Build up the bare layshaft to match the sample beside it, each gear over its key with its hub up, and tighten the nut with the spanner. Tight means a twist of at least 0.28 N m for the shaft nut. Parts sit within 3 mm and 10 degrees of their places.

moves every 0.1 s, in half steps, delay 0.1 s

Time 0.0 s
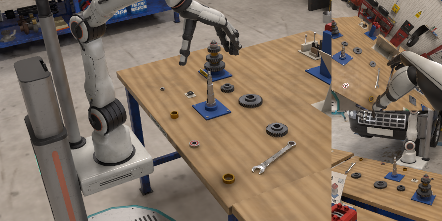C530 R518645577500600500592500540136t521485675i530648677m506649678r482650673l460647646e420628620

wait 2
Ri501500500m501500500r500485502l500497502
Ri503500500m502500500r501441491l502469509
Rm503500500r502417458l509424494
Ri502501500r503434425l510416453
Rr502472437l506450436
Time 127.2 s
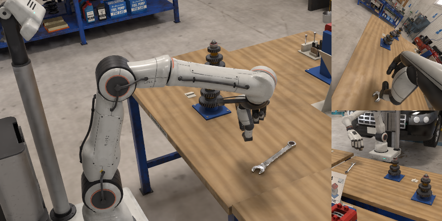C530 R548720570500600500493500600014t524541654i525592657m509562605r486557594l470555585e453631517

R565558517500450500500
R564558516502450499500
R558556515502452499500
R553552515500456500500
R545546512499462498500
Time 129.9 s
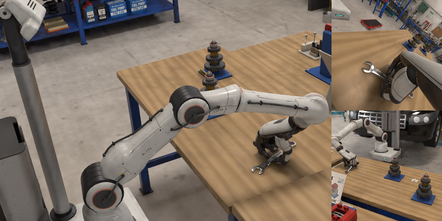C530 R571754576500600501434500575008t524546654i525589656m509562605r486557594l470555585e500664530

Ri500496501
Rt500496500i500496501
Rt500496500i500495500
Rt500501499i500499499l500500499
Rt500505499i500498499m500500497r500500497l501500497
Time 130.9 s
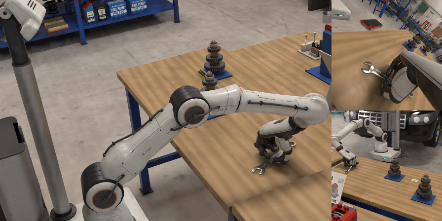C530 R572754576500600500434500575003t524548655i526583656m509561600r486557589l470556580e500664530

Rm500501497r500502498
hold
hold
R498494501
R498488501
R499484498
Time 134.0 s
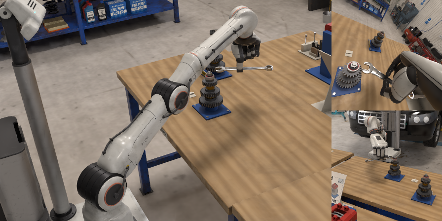C530 R557707670500600499521501598003t524548655i525583657m509562595r486559584l470557576e486674567

hold
hold
R499496498
hold
R497498497
R494500500498498501500
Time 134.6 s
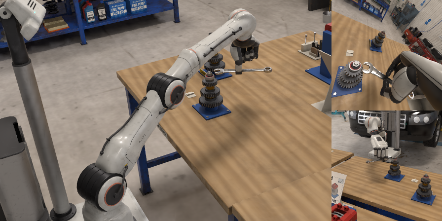C530 R556708670500600500521500598003t524548655i525583657m509562595r486559584l470557576e483669565

R490504501494496505500
R484506500494496505500
R483504496497498505500
R482494495
R485498495
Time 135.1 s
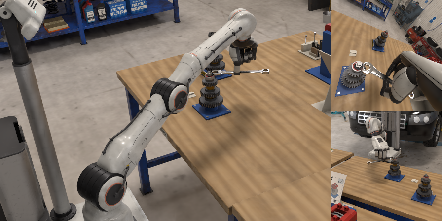C530 R554710671497600496518504598003t524548655i525583657m509562595r486559584l470557576e485675568

R486498496
R488496495
hold
hold
hold
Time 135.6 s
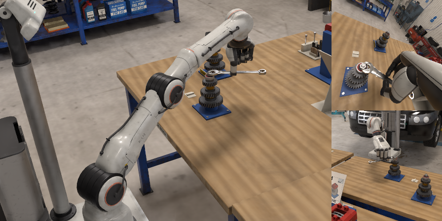C530 R551710670496600496518505598003t524548655i525583657m509562595r486559584l470557576e482669566

hold
hold
R499496496
R499494496
hold
R499496496
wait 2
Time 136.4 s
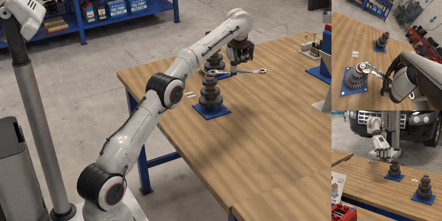C530 R551709670496600496518505598003t524548655i525583657m509562595r486559584l470557576e482669566

R490496495
R482496495
R478496496499502498500
R483498496
R489498496
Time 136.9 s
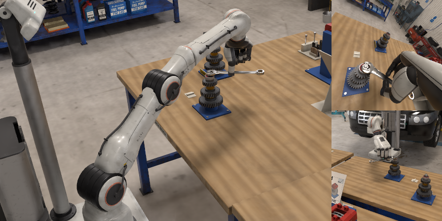C530 R548709670496600496519505598003t525548655i525583657m509562595r486559584l470557576e480664565

hold
hold
R495496491501508502500i501495497m500500501r500499501l500500501
R492496485501520502500m500500502r500499502
R490496477502530499500t500504498m500500502l501499502
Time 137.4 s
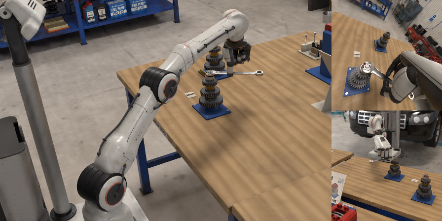C530 R547710669496600496522505597003t524548655i525583657m509562595r486559584l469557576e478661563

R488496471500536497500i501495498m500500502
R484496466499542498500r500500501
R481494466500546500500
R481496472500542500500
R482496476499534498500
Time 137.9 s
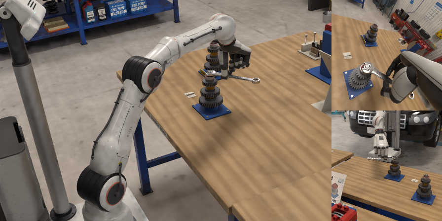C530 R544710662494600498555505583003t524549655i526583657m509562597r486558587l470556578e466647554

R484496482499526498500
R488496489499516498500
R492496494499508498500
hold
hold
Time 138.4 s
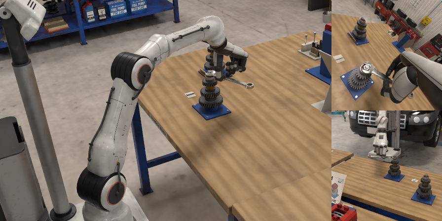C530 R542710658495600500572504570003t523549655i526583657m509562597r486558587l470556578e460642550

hold
R493498492498508501500
R487496488498516501500
R483496483500524500500
R480496483500530500500
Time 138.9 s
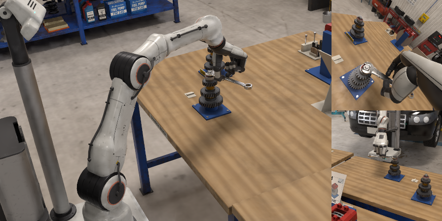C530 R541710657494600499576505565003t524549655i526583657m509562597r486558587l470556578e459641550

R478496484499530498500
R480498486499528498500
R482498489497522500500
R488496492498514501500
R492498494
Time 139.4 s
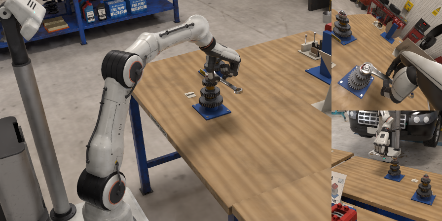C530 R536710654495600501590504544002t524549655i526583657m509562597r486558587l470556578e454639548

hold
hold
hold
R492498494500510500500
R485498492500518500500
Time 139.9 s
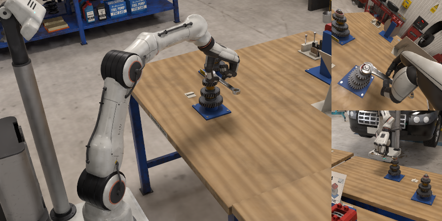C530 R536710654494600501591505541002t524549655i526583657m509562597r486558587l470556578e454638548

R480496489500522500500
R478496490498524501500
R482496492497522500500
R486498493499516498500
hold
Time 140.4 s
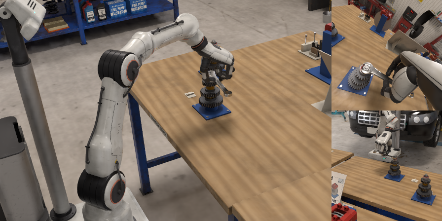C530 R532710652495600502598504522002t523549655i526584657m509562597r486558587l470556578e451638549

hold
R495496497
hold
R495496497498502501500
R490498495498508501500
R483498493501514502500
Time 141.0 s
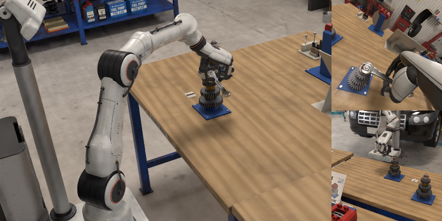C530 R531710652495600502598504519002t524549655i526584657m509562597r486558587l470556578e451638549

R482498495501516502500
R485496495500514500500t502503499i501494497m500500501l500500501
R489498496t501504498i500495498
R492498497498504501500
Rt500502499i501493497
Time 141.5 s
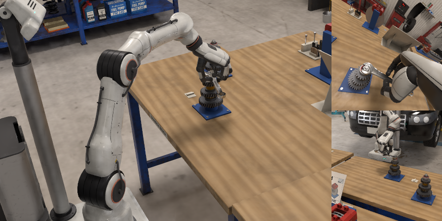C530 R529709652495600503600504508002t524551654i525586658m509562598r486558587l470556579e450639550

hold
R496498495500498500500
R502498496500492500500t500501499
R507498496500486500500
R506498495500488500500i502492496
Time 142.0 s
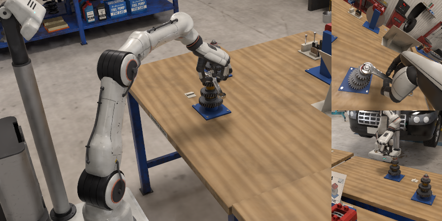C530 R529709652495600502599505510002t525551654i525586658m509562598r486558587l470556579e451639550

R502498493i501493496
R504496486t500504499i501493496m500500499l501500499
R507496481t500505498i501492496r500500499
R509496476t500506497i501493497m500500498r500500498l500501498
R510498475t500504498i500497499m500501498r500501498l500501498
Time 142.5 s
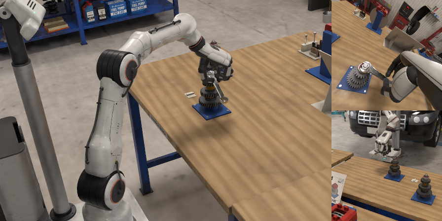C530 R530709650494600502599505516000t525552654i526579654m509562597r486558587l470556579e451638548

R510496475t500498502i500502503m499500509r500499508l500499507
R509494476t500501503i500499503
Rt500502502i500498502
Rt500504500i500495500
Rt500501499i500499499
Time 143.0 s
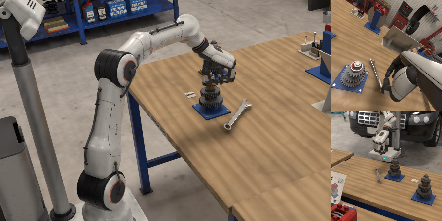C530 R533709644494600502599505516000t525555655i527577657m509562605r486557594l470556585e450636545

Rt501504498i501495497m500500498r500500498l501500498
Rt501508496i502492495m500499495r500500496l501500496
Rt501510496i501491496m500500497r500500497l501500497
Rt501504501i499499504m500500498r500500498
R499498496t500486516i495525520m500500501
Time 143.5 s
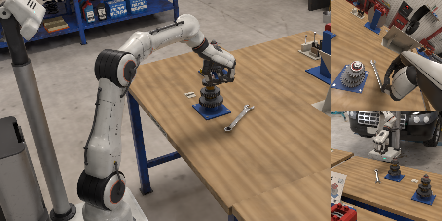C530 R533709645494600502599505515000t525558654i527574656m509561601r486557590l470556582e450636545

Rt490452524i493555522m500500503r500500501l500500501
Rt495435517i495557513r500500503l500500502
Ri499539500m500501503l500500503
Rt504474497i502516498r500500502
Rt502489498i502511497
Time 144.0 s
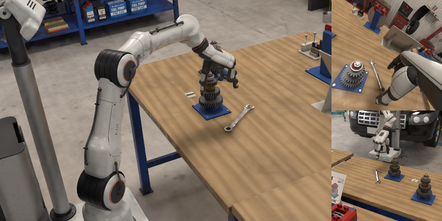C530 R533709644494600502599505515082t519496678i520638679m509561604r486557593l470556584e450636545

Rt501493498
Rt500497499
hold
hold
hold
R502508490500510497500t500508502i500488502
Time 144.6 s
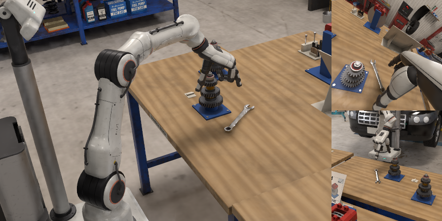C530 R533709644494600502599505515100t521484675i522648676m509562605r486557593l470556584e450636545

R505520482500520497500t500514502i500483502
R508536472499528498500t500514501i500483501
R509546465499536498500i500487500
R510556462497544497500i500487500
R510564457496550498500i500487500
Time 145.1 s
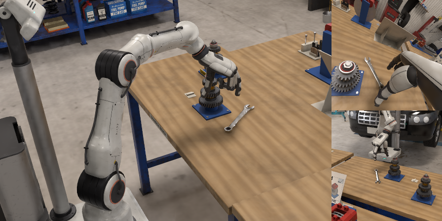C530 R535716639496600503600504495073t521500679i522627678m509562605r486557593l470556584e451637546

R513566457496552498500t500486498i500487500
R514562458495550497500i500488500
R509558465495540497500i499488500
R506554473496530498500t500503500i499500500
R504542483497516500500t500510502i500498500m500500498r500500499l500500499
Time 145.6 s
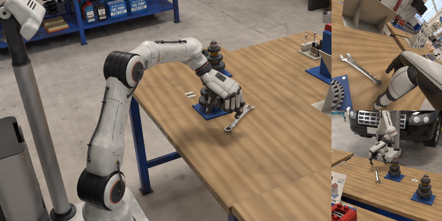C530 R538734629500600501588501452075t521488676i521606678m509562605r486557593l470556584e455642554

R501530492497506500500t500504500i500495500m500499500r500500501l500499500
R499514496t500506499i500495500m500500501r500500501l500500501
R499502498500500500500t500508499i500496500m500500501l500500501
Rt500510500
Rt500512500
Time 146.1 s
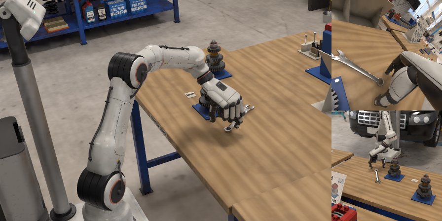C530 R538741627500600500584500445061t522500677i521602678m509562605r486557594l470555585e457644557

Rt500512500
Rt500511500
Rt500512500
Rt500512500
Rt500512500
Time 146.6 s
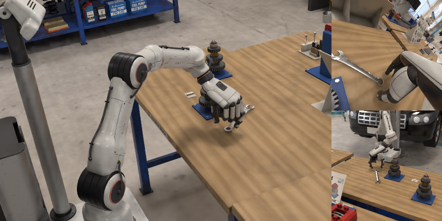C530 R538741627500600500584500445042t522518677i521601678m509562605r486557594l470555585e457644557

Rt500501500i500497500
Rt500504499i500493499m500500498r500500498l501500498
R500500497t500503500i500499500m499500500r500500499l501500500
R497510500t500505500m500500501
R497522503t500504500r500500501l500500501
